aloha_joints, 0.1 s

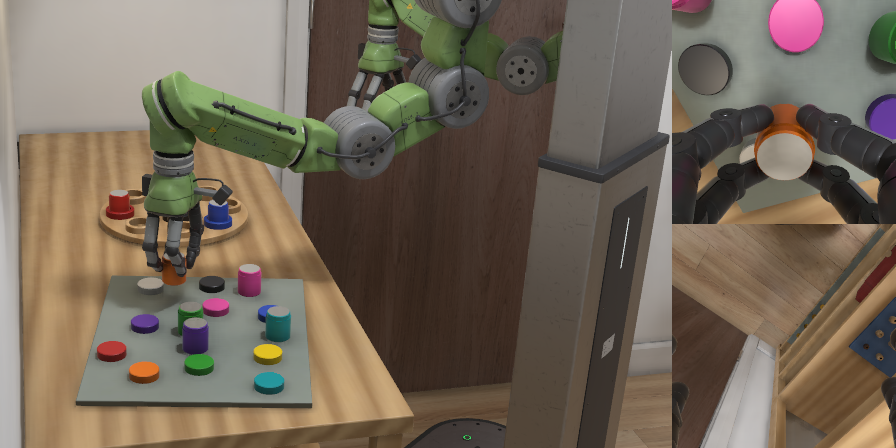R joints -17 -36 90 65 105 165 32, 409 -97 140, 0 0 -100, 0 100 0, 126, tips 18 -74 147, 18 74 147, -18 74 147, -18 -74 147. L joints 60 -1 53 60 120 147 -10, 306 588 75, 0 0 -100, -34 94 0, 13, tips 19 15 146, 18 -14 146, -18 -14 146, -18 14 146. Torso joints 679. Base. Camera -798 1706 802, 54 -75 -39, -80 -60 5
[1.046, -0.013, 0.931, 1.048, 2.100, 2.573, -0.171, 0.10, 0.019, 0.015, 0.146, 0.018, -0.014, 0.146, -0.018, -0.014, 0.146, -0.018, 0.014, 0.146, -0.294, -0.632, 1.569, 1.127, 1.829, 2.879, 0.552, 1.00, 0.018, -0.074, 0.147, 0.018, 0.074, 0.147, -0.018, 0.074, 0.147, -0.018, -0.074, 0.147, 0.679, 0.000, 0.000, 0.000]

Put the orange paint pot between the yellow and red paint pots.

[0.952, -0.019, 1.027, 1.003, 2.000, 2.692, -0.159, 0.00, 0.018, -0.001, 0.138, 0.018, 0.010, 0.134, -0.018, 0.009, 0.135, -0.018, -0.009, 0.134, -0.294, -0.630, 1.569, 1.126, 1.830, 2.879, 0.552, 1.00, 0.018, -0.074, 0.147, 0.018, 0.074, 0.147, -0.018, 0.074, 0.147, -0.018, -0.074, 0.147, 0.679, 0.000, 0.000, 0.000]
